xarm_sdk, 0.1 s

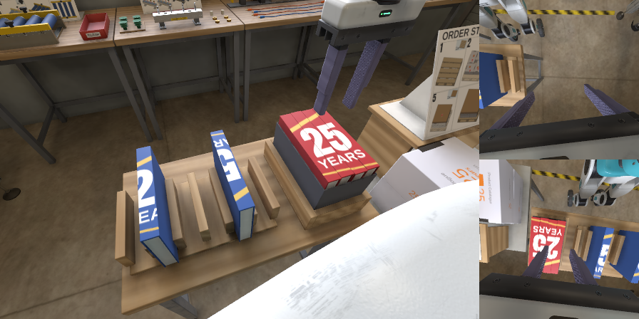R 360 -359 316, -1 0 -100, 17 99 0, 54. L 508 360 300, 0 0 -100, 0 100 0, 128. Base. Head -28 49. Camera 138 -36 558, 57 -31 -76, -47 -88 0
right.set_servo_cartesian([359.7, -358.6, 316.3, 179.9, -0.6, 170.4])
right.set_gripper_position(357)
left.set_servo_cartesian([508.1, 359.9, 300.2, -180.0, 0.0, 180.0])
left.set_gripper_position(850)
base.move(0.0, 0.0, 0.0)
head.move(-28.0, 49.4)

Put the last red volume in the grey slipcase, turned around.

finish()
